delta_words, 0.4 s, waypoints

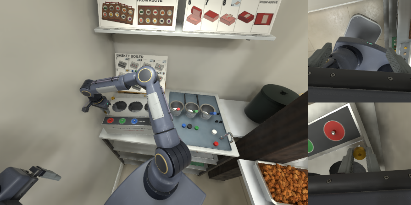R -322 592 451, 4 99 10, -94 0 33, 23. L -311 385 -3, 0 100 0, 40 0 92, 110. Base. Head -47 48. Camera 766, 0 74 67, 100 0 0

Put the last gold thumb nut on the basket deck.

R down 9 tipaway 0 close 23 L right 0 B500500501
